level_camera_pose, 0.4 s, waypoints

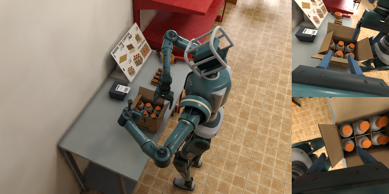R 93 1355 1027, -6 99 -13, -91 0 42, 94. L -61 1313 955, 34 59 74, 91 1 -42, 49. Base. Camera 2432, -1 78 63, 100 1 0
R523839507494599487409500542094 L485828489534559574591501458049 B500500500

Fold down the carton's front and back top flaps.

L486832479540535585591500458064
